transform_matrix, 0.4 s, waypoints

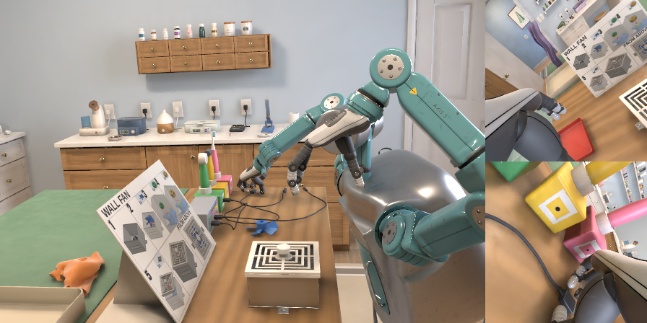R 468 -589 -2, -17 -30 -94, 86 -51 0, 19, tips 17 23 107, 17 70 107, 6 43 74. L 375 377 325, 0 0 -100, -100 0 0, 96, tips 15 12 123, 21 -106 124, 4 -106 125. Base. Camera 544 1182 580, -2 -97 -25, -100 4 -5
right matrix: 0.478 0.861 -0.171 0.468 0.809 -0.508 -0.296 -0.589 -0.341 0.003 -0.940 -0.002; gripper: 0.019; thumb: 0.017 0.023 0.107; index: 0.017 0.070 0.107; middle: 0.006 0.043 0.074
left matrix: -0.002 -1.000 0.005 0.375 -1.000 0.002 -0.003 0.377 0.003 -0.005 -1.000 0.325; gripper: 0.096; thumb: 0.015 0.012 0.123; index: 0.021 -0.106 0.124; middle: 0.004 -0.106 0.125
base: 0.000 0.000 0.000

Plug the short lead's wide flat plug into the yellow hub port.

right matrix: 0.478 0.861 -0.173 0.468 0.810 -0.508 -0.294 -0.589 -0.341 0.000 -0.940 -0.003; gripper: 0.016; thumb: 0.017 0.026 0.107; index: 0.017 0.069 0.108
left matrix: -0.002 -1.000 0.004 0.376 -1.000 0.002 -0.003 0.377 0.003 -0.004 -1.000 0.325
